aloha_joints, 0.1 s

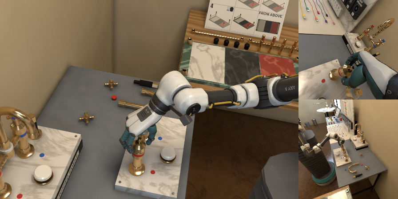R joints -8 42 121 42 -68 2, 407 -332 158, 0 -1 -100, 94 33 0, 48, tips 15 15 124, 24 78 125, 6 78 126, -10 40 66, -21 39 59. Torso joints 449. Base. Camera 513 281 938, -14 -71 -69, -99 12 8
[-0.137, 0.740, 2.113, 0.731, -1.194, 0.030, 0.50, 0.015, 0.015, 0.124, 0.024, 0.078, 0.125, 0.006, 0.078, 0.126, -0.010, 0.040, 0.066, -0.021, 0.039, 0.059, 0.449, 0.000, 0.000, 0.000]

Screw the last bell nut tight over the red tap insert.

[-0.079, 0.847, 2.026, 1.087, -1.181, -0.361, 0.50, 0.015, 0.015, 0.124, 0.024, 0.078, 0.125, 0.006, 0.078, 0.126, -0.010, 0.040, 0.066, -0.021, 0.039, 0.059, 0.449, 0.000, 0.000, 0.000]
